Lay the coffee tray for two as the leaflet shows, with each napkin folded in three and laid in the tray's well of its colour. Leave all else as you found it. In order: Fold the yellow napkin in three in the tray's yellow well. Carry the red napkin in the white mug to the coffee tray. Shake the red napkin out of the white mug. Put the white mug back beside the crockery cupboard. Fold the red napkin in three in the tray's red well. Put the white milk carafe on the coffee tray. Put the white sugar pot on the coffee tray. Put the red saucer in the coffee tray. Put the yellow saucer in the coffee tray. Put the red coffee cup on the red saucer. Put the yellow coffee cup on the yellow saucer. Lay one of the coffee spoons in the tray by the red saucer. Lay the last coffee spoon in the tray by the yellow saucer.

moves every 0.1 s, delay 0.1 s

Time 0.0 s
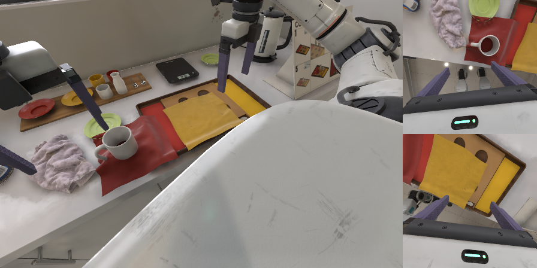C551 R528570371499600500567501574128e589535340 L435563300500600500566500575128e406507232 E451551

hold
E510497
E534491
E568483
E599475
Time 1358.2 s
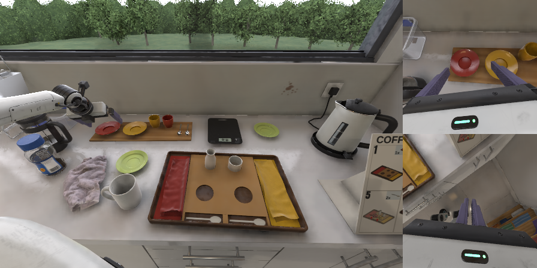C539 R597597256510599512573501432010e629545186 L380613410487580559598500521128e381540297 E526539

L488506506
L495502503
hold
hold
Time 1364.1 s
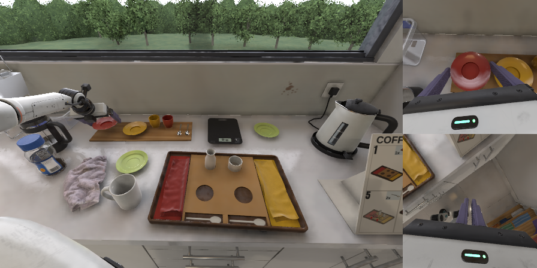C539 R597598256510599512573501432010e629545186 L377615417487580559598500522121e387542304 E526539

L516475489
L518475487500501500500
L522479485500502500500
L525484483
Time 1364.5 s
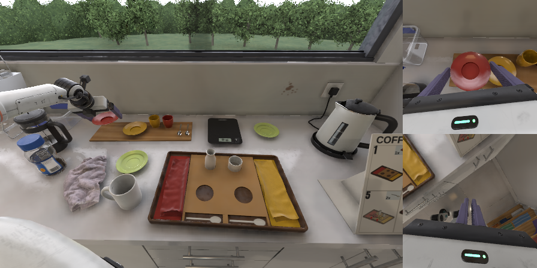C539 R597598256510599512573501432010e629545186 L385605412488580559598501520121e382539297 E526539

L529489480500502500500
L532492478500503500500
L534494476
L534496476499502499500
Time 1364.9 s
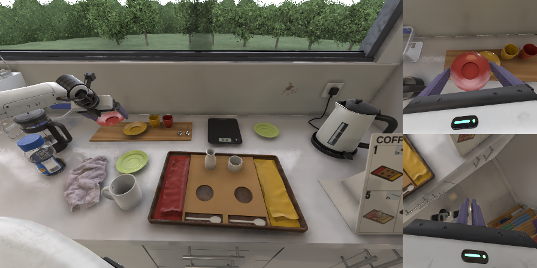C539 R597598256510599512573501432010e629545186 L399601402489579560599501517121e378539292 E526539

L535496476499503499500
L535497475
L535496475500502500500
L535495475500503500500
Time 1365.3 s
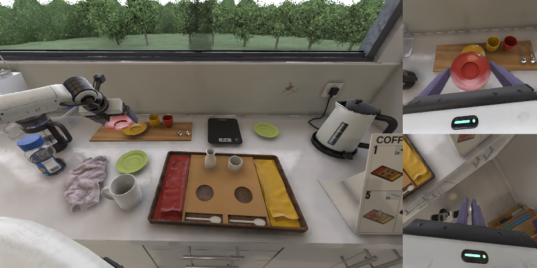C539 R597598256510599512573501432010e629545186 L414599392491579560599501514121e376540289 E526539

L535495475499503500500
L534496475499502500500
L534496475500502500500
L534496475500503499500
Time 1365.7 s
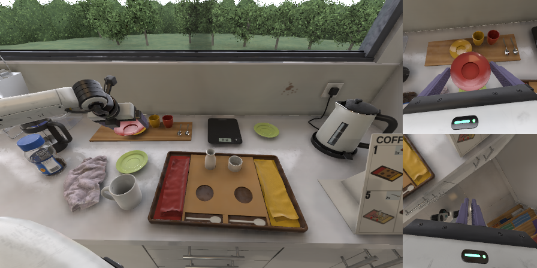C539 R597598256510599512573501432010e629545186 L429597380493579560599501510121e377539290 E526539

L535496476
L535497475499502500500
Re501500500 L535499475499503500500e510494515
L534500475500503500500e511492515
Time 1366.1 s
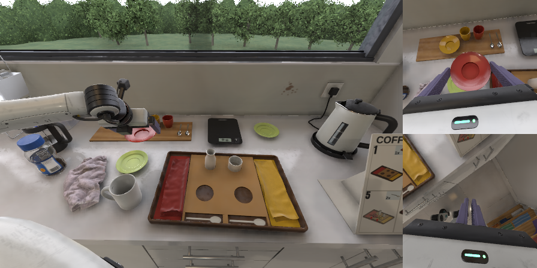C539 R597598256510599512573501432010e629545186 L445596370496580560600501507121e380538295 E526539

L534499475500503500500
L535501474
L535501475499502500500
L535501476500503500500e524492523
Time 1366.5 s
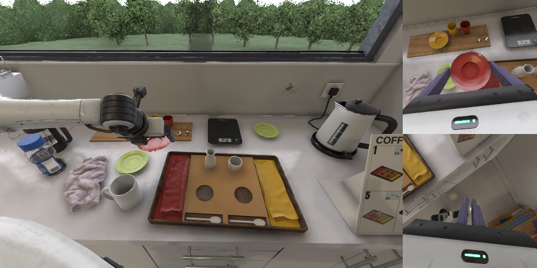C539 R597598256510599512573501432010e629545186 L460596359497580560600501504121e388536304 E526539

L535501475500503500500e527490524
L534500475500503500500e530492524
L534501474499503500500e534493524
L534502474e538494524
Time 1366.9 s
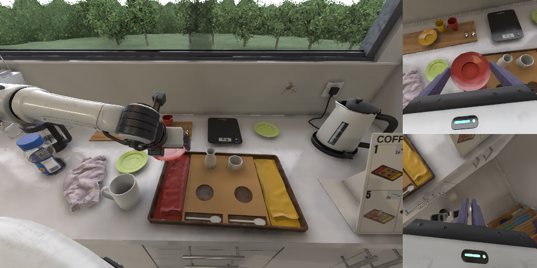C539 R597597256510599512573501432010e629545186 L475596348500580560600501499121e401532315 E526539

L534502476500502499500e540495521
L532503477500503499500
L529507479500503500500
L526511481
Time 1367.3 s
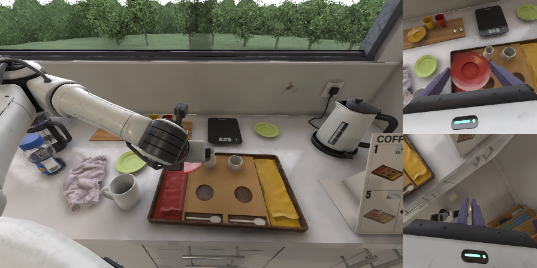C539 R597597256510599512573501432010e629545186 L489597338502580561600500496121e419530324 E526539

L523516485499502500500
L520519488499502500500
L518519489500502499500
L516517490
